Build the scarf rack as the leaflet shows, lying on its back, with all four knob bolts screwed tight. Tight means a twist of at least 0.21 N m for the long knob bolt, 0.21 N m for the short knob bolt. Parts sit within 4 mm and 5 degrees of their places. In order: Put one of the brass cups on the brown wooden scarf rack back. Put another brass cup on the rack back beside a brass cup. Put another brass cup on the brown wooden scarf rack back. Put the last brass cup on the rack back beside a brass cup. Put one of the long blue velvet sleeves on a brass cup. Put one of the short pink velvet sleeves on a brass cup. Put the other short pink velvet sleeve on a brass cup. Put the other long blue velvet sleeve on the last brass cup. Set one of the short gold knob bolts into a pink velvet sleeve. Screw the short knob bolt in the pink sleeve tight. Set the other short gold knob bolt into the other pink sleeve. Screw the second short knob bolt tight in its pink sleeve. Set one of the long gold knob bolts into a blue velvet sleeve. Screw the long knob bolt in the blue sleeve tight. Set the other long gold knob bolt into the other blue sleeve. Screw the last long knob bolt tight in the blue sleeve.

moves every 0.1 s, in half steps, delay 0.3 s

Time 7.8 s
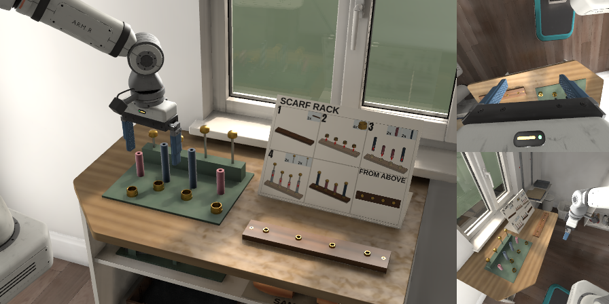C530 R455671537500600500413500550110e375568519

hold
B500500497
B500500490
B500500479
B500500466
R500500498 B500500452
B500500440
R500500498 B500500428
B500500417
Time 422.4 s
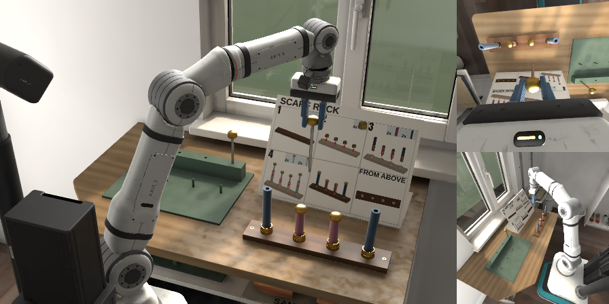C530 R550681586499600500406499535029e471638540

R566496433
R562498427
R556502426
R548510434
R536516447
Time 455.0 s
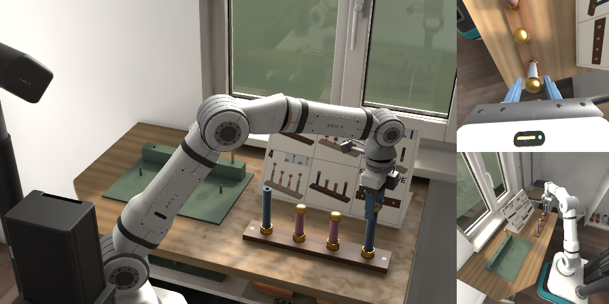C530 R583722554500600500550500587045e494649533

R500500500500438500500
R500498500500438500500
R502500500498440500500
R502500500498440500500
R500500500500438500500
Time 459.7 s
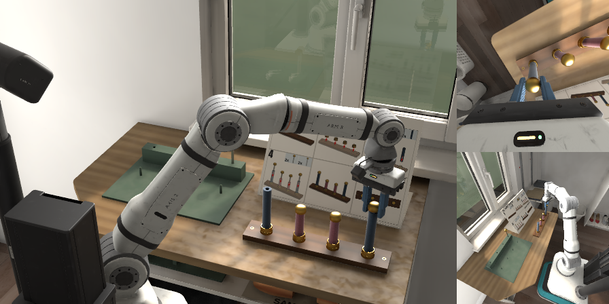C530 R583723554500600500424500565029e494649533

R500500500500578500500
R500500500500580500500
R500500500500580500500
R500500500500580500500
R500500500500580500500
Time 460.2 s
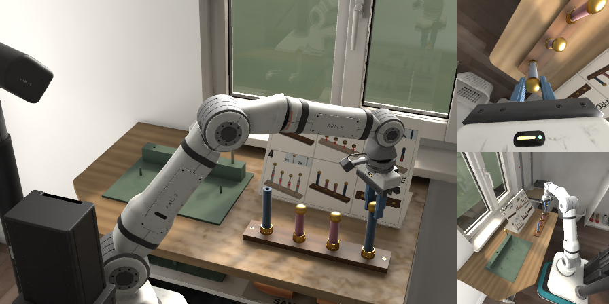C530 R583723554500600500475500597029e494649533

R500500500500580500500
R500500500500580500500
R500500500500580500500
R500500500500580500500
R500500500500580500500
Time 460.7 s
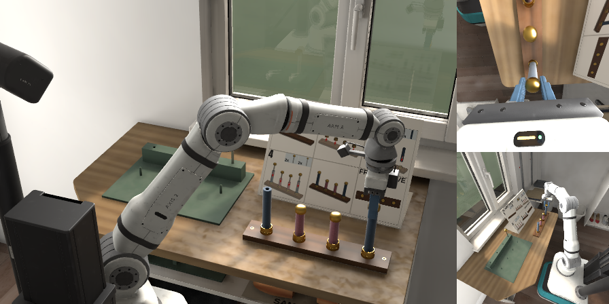C530 R583723554500600500548500588029e494649533

R500500500500580500500
R500500500500580500500
R500500500500580500500
R500500500500580500500
R500500500500578500500
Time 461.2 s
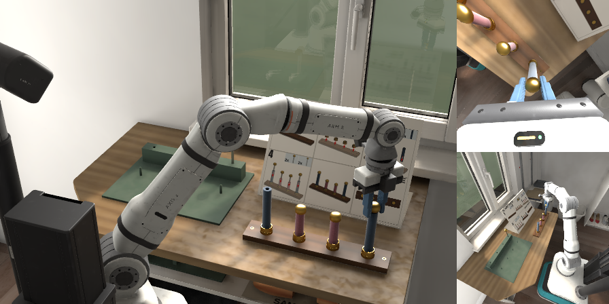C530 R583723554500600500592500539029e494649533

R500500500500578500500
R500500500500580500500
R500500500500580500500
R500500500500562500500
R500500500500530500500
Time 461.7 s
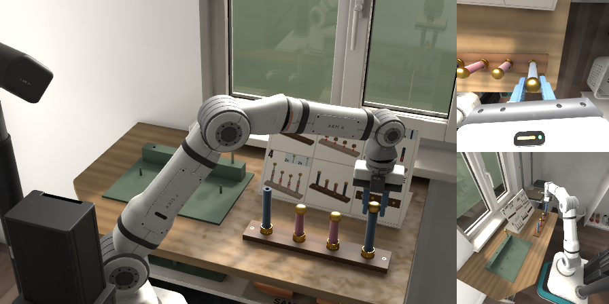C530 R583723554500600500591500459029e494649533

R500500500500508500500
hold
hold
R500500500500500500516
hold
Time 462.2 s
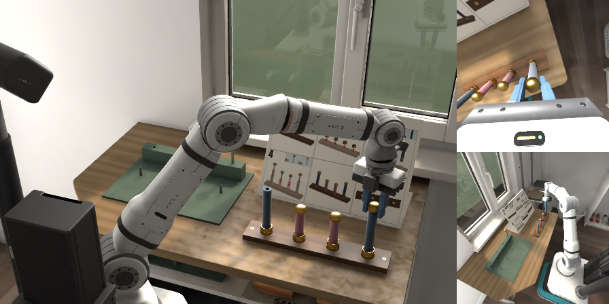C530 R583723554500600500576500435029e494649533

hold
hold
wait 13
R500500500500486500500
R500500500500462500500
R500500500500444500500
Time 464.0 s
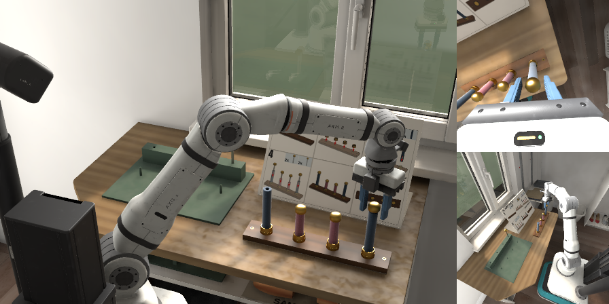C530 R583723554500600500576500435045e494649533

R500498500500438500500
R500498500500438500500
R500500500500438500500
R500500500500438500500
R500500500500438500500
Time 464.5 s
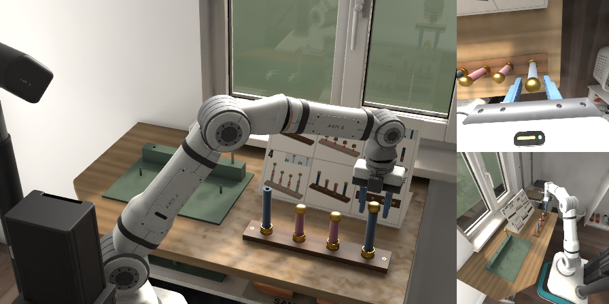C530 R583723554500600500596500472045e494649533

R500500500500438500500
R498500500500438500500
R498500498500438500500
R500498498500438500500
R500500500500440500500
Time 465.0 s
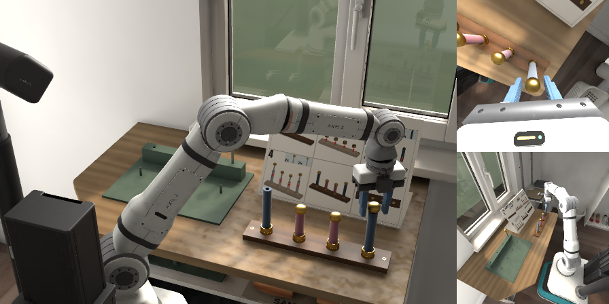C530 R583723554500600500596500529045e494649533

R500500500500440500500
R500500500500438500500
R500500500500438500500
R500500502500438500500
R500498502500438500500
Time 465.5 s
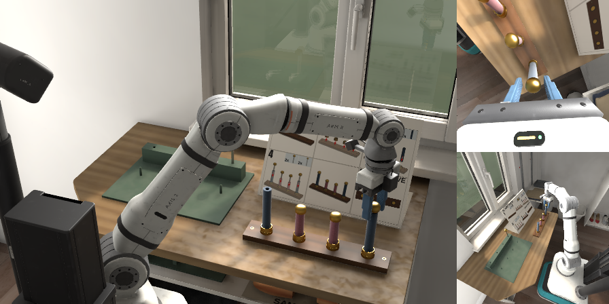C530 R583723554500600500568500573045e494649533

R500498500500438500500
R500500500500438500500
R500500500500438500500
R500500500500438500500
R500500498500440500500
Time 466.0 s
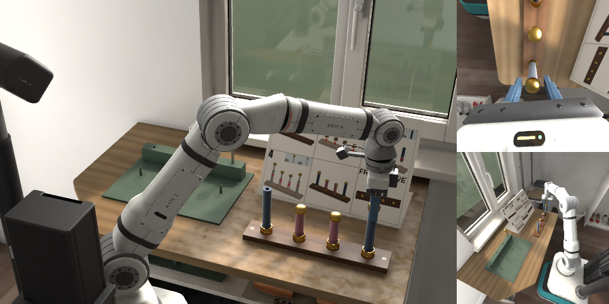C530 R583723554500600500511500599045e494649533

R500500498498440500500
R500500500498438500500
R500500500500438500500
R502500500500438500500
R502498500500452500500
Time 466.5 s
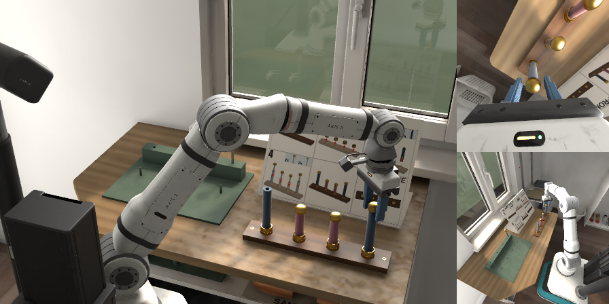C530 R583723554500600499455501589045e494649534

R500500500500476500500
hold
hold
hold
hold
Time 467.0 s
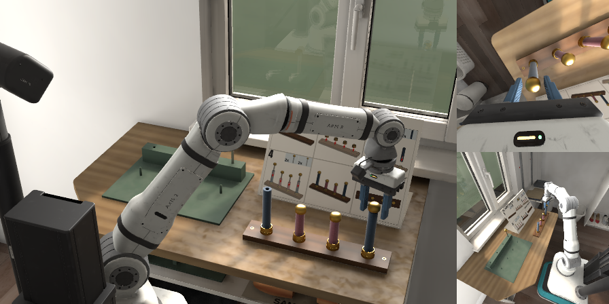C530 R583723554500600500424501564045e494649533

hold
hold
R500498500500500500495
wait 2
R498500500500500500495
hold
R500500500500500500495
hold
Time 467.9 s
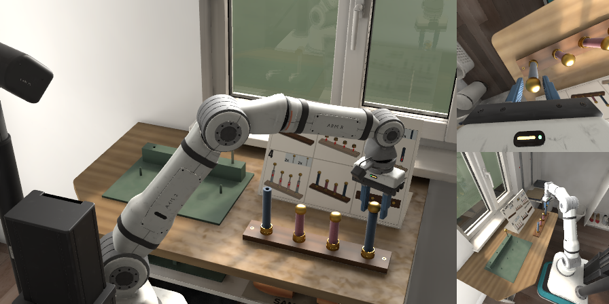C530 R583723554500600500424501565036e494649533

R500500500500500500495
hold
R500500500500500500495
hold
hold
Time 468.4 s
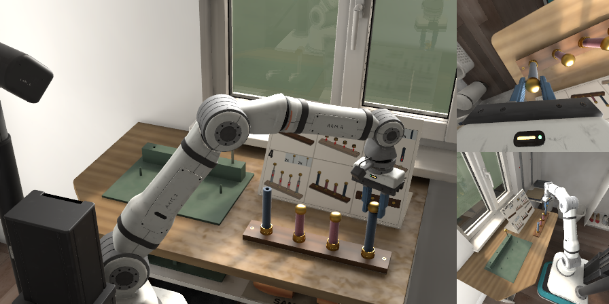C530 R583723554500600500424500565029e494649533

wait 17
R500500500500518500500
R500500500500550500500
R500500500500572500500
R500500500500580500500
R500500500500580500500
R500500500500580500500
R500500500500580500500
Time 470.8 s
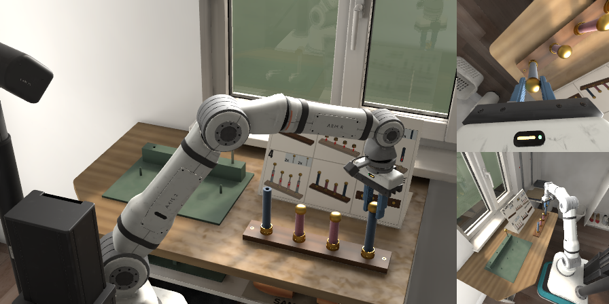C530 R583723554500600499454500589029e494649533

R500500500500580500500
R500500500500580500500
R500500500500580500500
R500500500500580500500
R500500500500580500500
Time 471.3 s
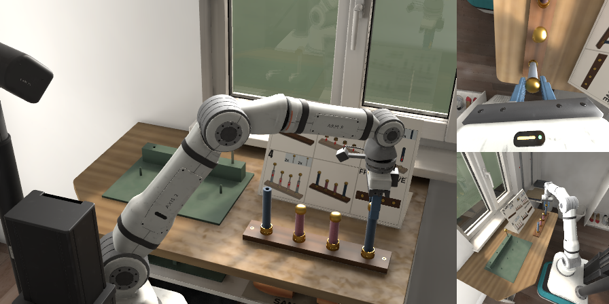C530 R583723554500600500527500596029e494649534

R500500500500580500500
R500500500500580500500
R500500500500580500500
R500500500500580500500
R500500500500580500500
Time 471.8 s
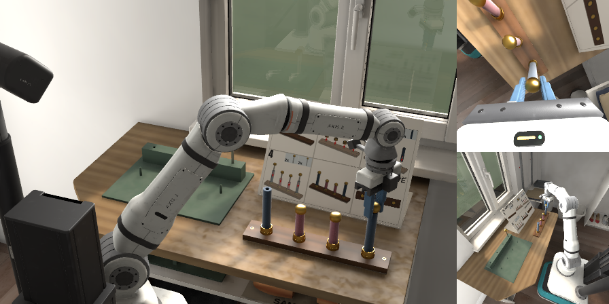C530 R583723554500600500585500552029e494649533

R500500500500578500500
R500500500500578500500
R500500500500580500500
R500500500500580500500
R500500500500562500500
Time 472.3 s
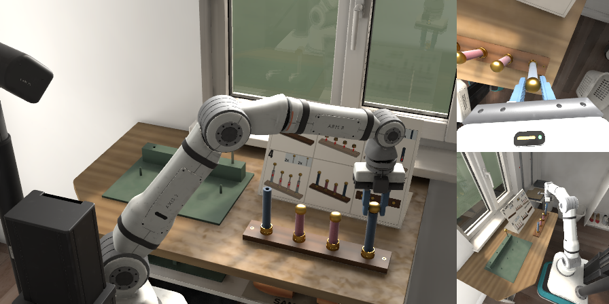C530 R583723554500600500599500488029e494650533

R500500500500530500500
R500500500500508500500
hold
hold
R500500500500500500516
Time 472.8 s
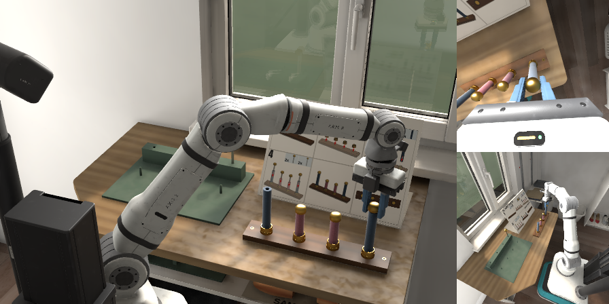C530 R583723554500600500576500435029e494649533

hold
hold
hold
hold
hold
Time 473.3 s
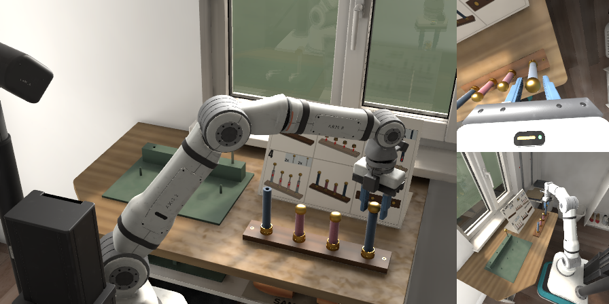C530 R583723554500600500576500435045e494649533

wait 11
R500500500500486500500
R500500500500462500500
R500500500500444500500
R500498500500438500500
R500498500500438500500
R500500500500438500500
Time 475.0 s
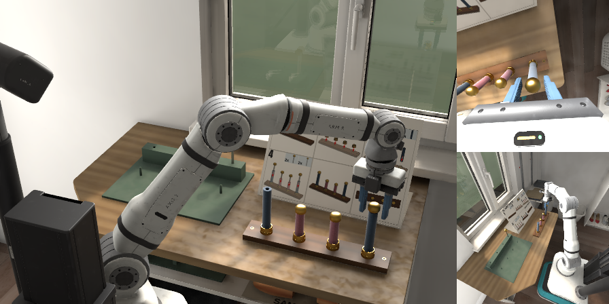C530 R583723554500600500589500455045e494650533

R500500500500438500500
R498500498500438500500
R498500498500438500500
R500500500500438500500
R502500500500438500500
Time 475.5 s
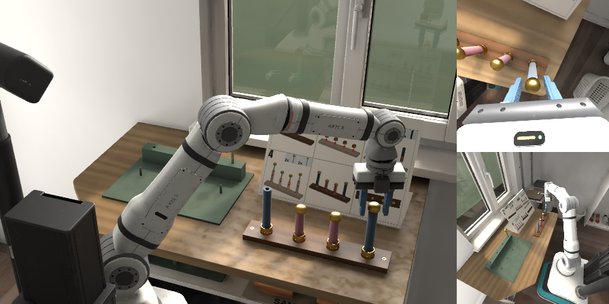C530 R583723554500600500599500512045e494649533

R500500500500438500500
R500500500500440500500
R500498500500440500500
R500500500500438500500
R500500500500438500500
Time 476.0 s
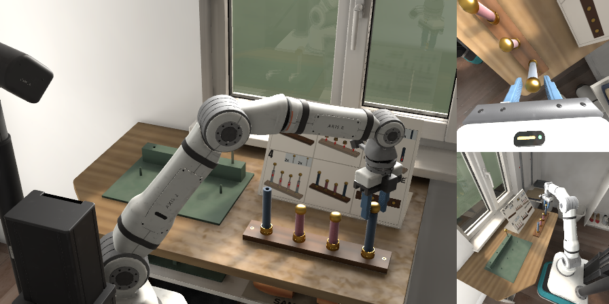C530 R583723554500600500576500565045e494649533

R500500500500438500500
R500500500500438500500
R500498500500438500500
R500498500500438500500
R500500500500438500500
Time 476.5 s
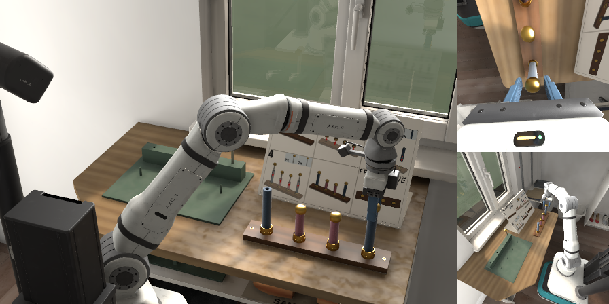C530 R583723554500600500528500596045e494649533

R500500500500438500500
R500500500498440500500
R500500500498440500500
R500500500500438500500
R500500500500438500500
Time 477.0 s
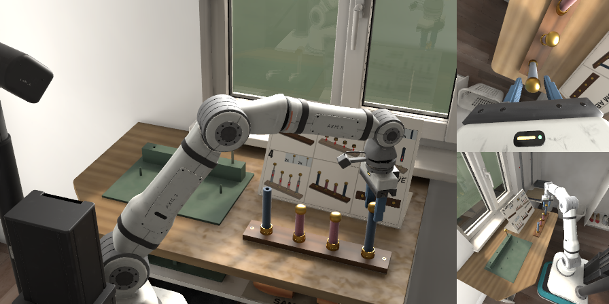C530 R583723554500600499471501596045e494649534

R500500500500438500500
R500500500500452500500
R500498500500478500500
R500498500500494500500
hold
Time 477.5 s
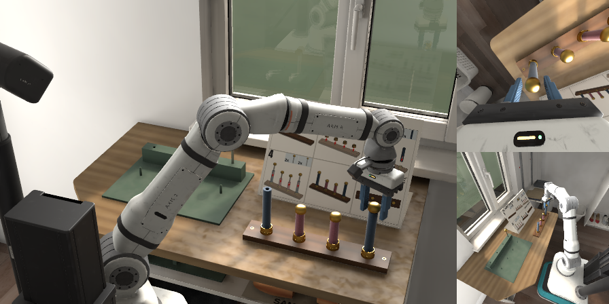C530 R583723554500600499428501569045e494649534

hold
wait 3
R500500498500500500495
hold
hold
R498500500500500500495
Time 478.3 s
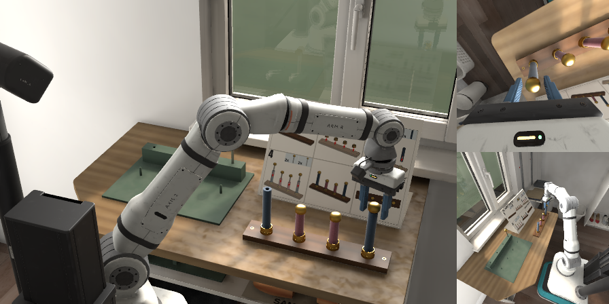C530 R583723554500600499424501565045e494649533

hold
R500500500500500500495
hold
R500500500500500500495
hold
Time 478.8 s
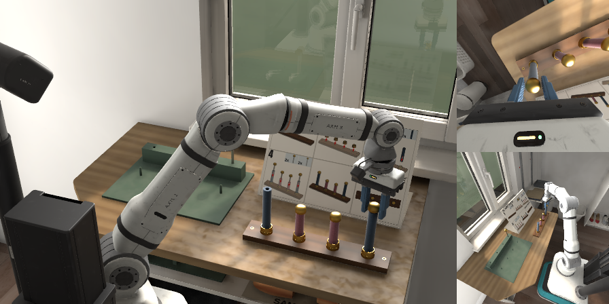C530 R583723554500600499424501565030e494649533

R500498500500500500495
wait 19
R500500500500518500500
R500500500500550500500
R500500500500572500500
R500500500500580500500
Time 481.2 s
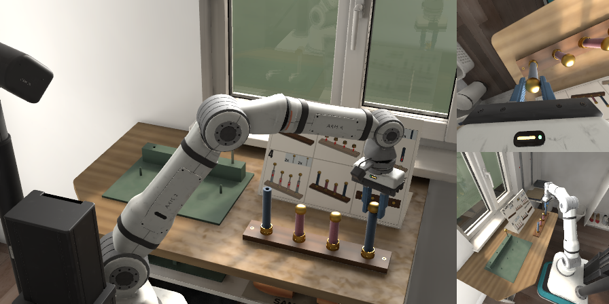C530 R583723554500600499427501568029e494649533

R500500500500580500500
R500500500500580500500
R500500500500580500500
R500500500500580500500
R500500500500580500500
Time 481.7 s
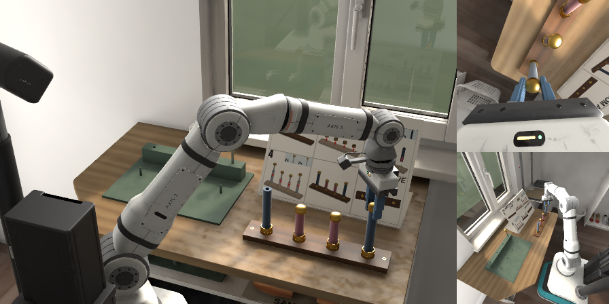C530 R583723554500600499483501598029e494649533

R500500500500580500500
R500500500500580500500
R500500500500580500500
R500500500500580500500
R500500500500580500500
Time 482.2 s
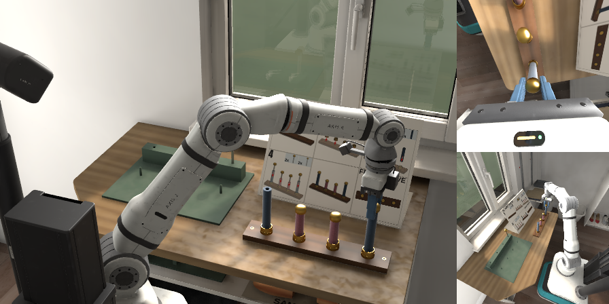C530 R583723554500600500554501584029e494649534

R500500500500580500500
R500500500500580500500
R500500500500580500500
R500500500500580500500
R500500500500578500500
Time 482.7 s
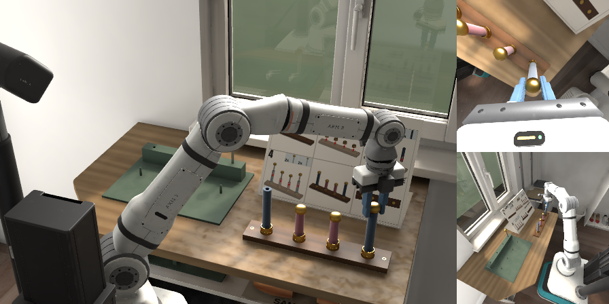C530 R583723554499600500597501524029e494650534

R500500500500578500500
R500500500500580500500
R500500500500562500500
R500500500500530500500
R500500500500508500500
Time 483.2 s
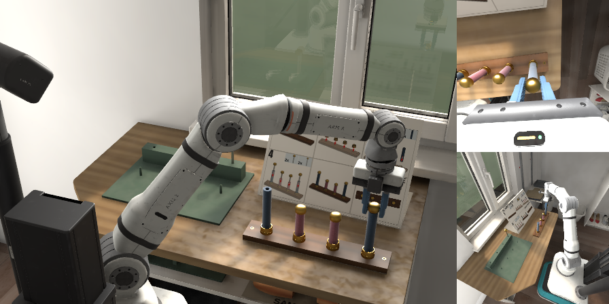C530 R583723554500600500584501446029e494650533

hold
hold
R500500500500500500516
hold
hold
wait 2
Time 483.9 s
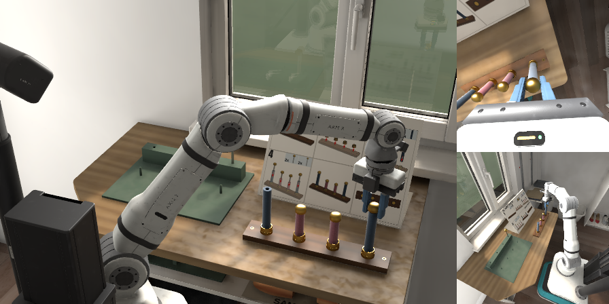C530 R583723554500600501576501435029e494650533

hold
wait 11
R500500500500486500500
R500500500500462500500
R500500500500444500500
R500498500500438500500
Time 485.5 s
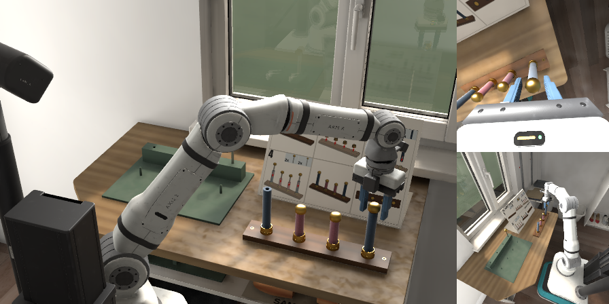C530 R583723554500600501576501435045e494650533

R498498498500438500500
R498500498500438500500
R500500500500438500500
R500500500500438500500
R500500500500438500500
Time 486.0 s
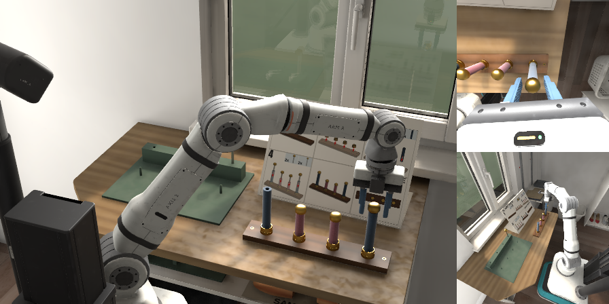C530 R583723554500600500599500483045e494649533

R500500500500438500500
R500500500500438500500
R500500500500440500500
R500498500500440500500
R500500500500438500500
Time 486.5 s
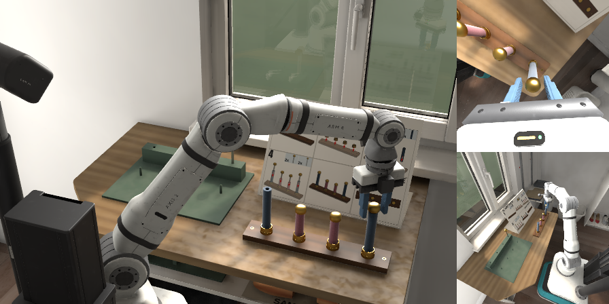C530 R583723554500600500591500540045e494649533

R500500500500438500500
R500500500500438500500
R500500500500438500500
R500500500500438500500
R500498500500438500500
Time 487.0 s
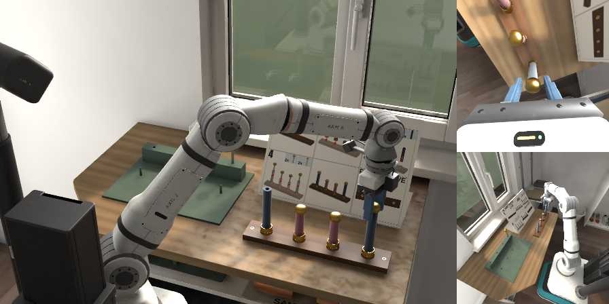C530 R583723554500600500559500580045e494649533

R500498500500438500500
R500500500500438500500
R500500500500438500500
R500500500498440500500
R500500500498440500500
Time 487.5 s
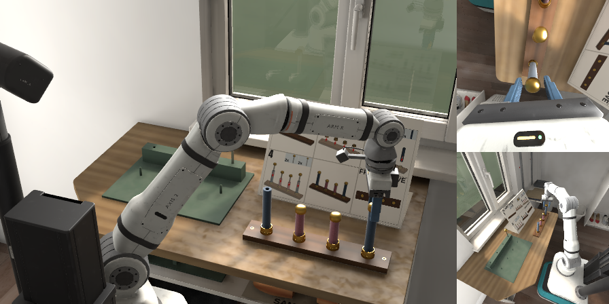C530 R583723554500600500505500600045e494649533

R500500500500438500500
R500500498500438500500
R500500498500438500500
R500500500500452500500
R500498500500478500500
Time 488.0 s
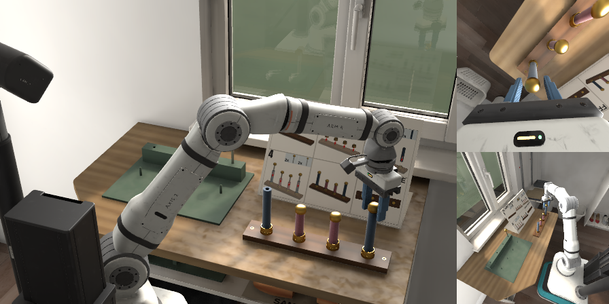C530 R583723554500600499445501583045e494649534

R500498500500494500500
hold
hold
hold
hold
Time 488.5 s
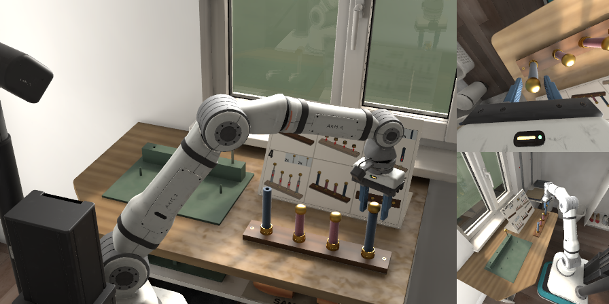C530 R583723554501600499424501565045e494649533

hold
R500500500500500500495
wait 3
R500500500500500500495
hold
R500500500500500500495
hold
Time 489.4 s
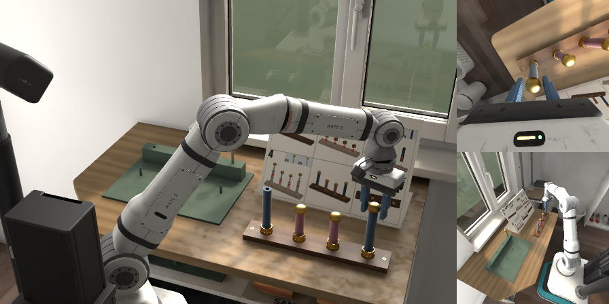C530 R583723554500600499424501565036e494649533

R500500500500500500495
hold
R500500500500500500495
hold
hold
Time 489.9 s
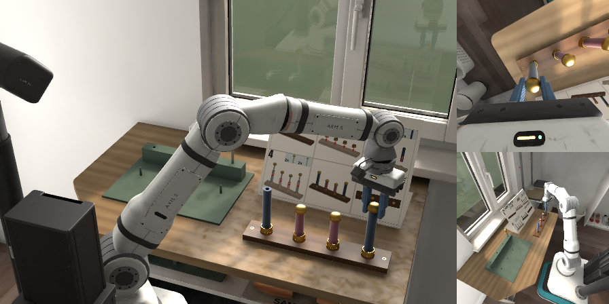C530 R583723554500600499424501565030e494649533

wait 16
R500500500500518500500
R500500500500550500500
R500500500500572500500
R500500500500580500500
R500500500500580500500
R500500500500580500500
R500500500500580500500
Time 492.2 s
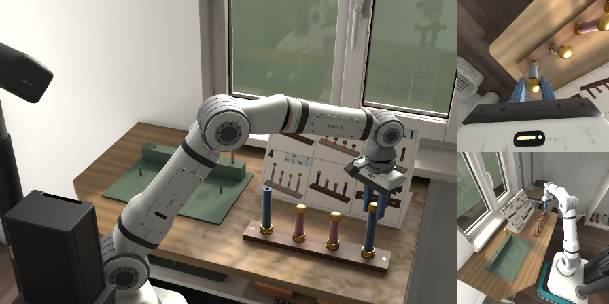C530 R583723554500600499448501585029e494649534

R500500500500580500500
R500500500500580500500
R500500500500580500500
R500500500500580500500
R500500500500580500500
